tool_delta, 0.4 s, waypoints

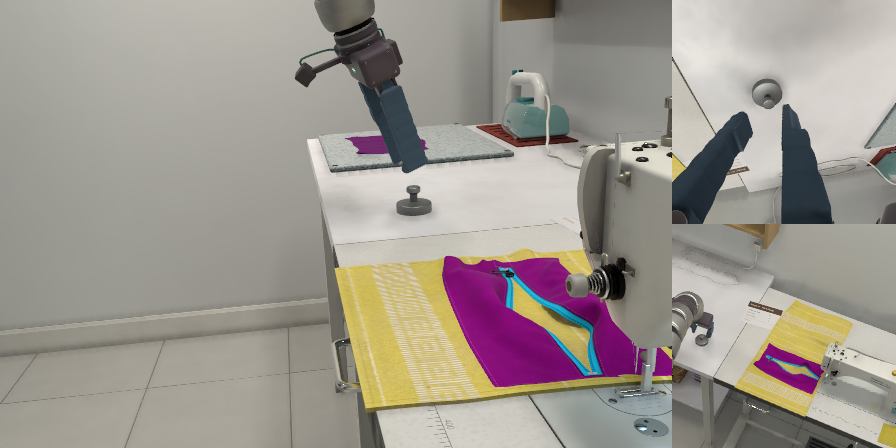R 90 197 989, 31 93 19, -23 -12 97, 48. Camera 288, -2 30 96, 100 7 0

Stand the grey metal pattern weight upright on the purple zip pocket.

R508493546500493501500
